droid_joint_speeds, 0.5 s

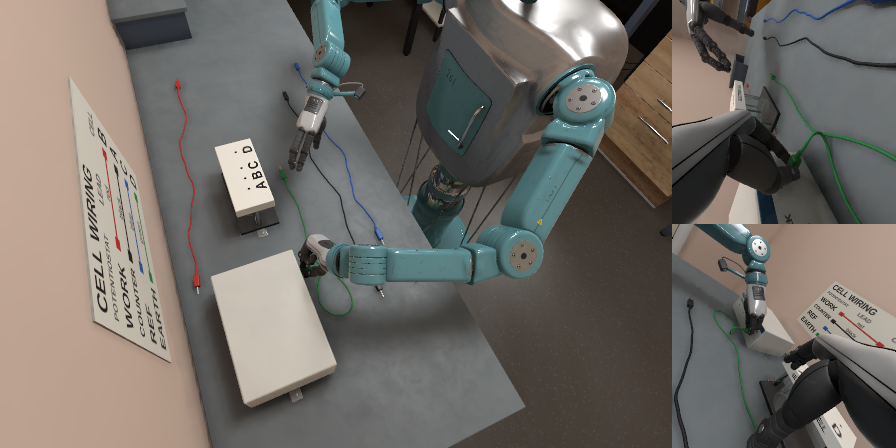R joints 84 36 -90 109 -140 39 -132, 525 -11 1004, 24 24 -94, 66 67 34, 96, tips 15 -12 123, 21 106 124, 4 106 125. L joints 56 36 -41 70 82 -64 -85, 621 238 928, 47 1 -88, -3 100 0, 0, tips 16 -37 124, 16 -58 125, 6 -45 63. Torso joints 330. Base. Camera 725 553 1711, -24 -44 -87, -92 38 6

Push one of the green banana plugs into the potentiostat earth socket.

[0.00, 0.00, 0.00, 0.00, 0.00, 0.00, 0.00, 0.00, 0.000, 0.000, 0.000, 0.000, 0.000, 0.000, 0.000, 0.000, 0.000, 0.01, -0.01, 0.00, -0.02, 0.00, 0.00, -0.01, 1.00, -0.003, 0.002, 0.000, 0.001, 0.002, -0.002, 0.000, 0.000, 0.000, 0.000, 0.000, 0.000, 0.000]
